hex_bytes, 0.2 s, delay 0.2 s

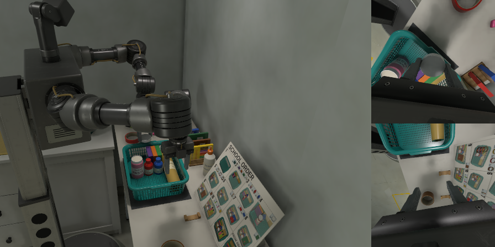R -4 719 886, -1 100 1, 92 0 38, 66. L -172 833 1269, 0 100 0, 69 0 72, 58. Base. Camera 1820, 2 51 86, 100 -4 0

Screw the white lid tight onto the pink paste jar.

8008008008008008006696B96127D9800800800932800800800
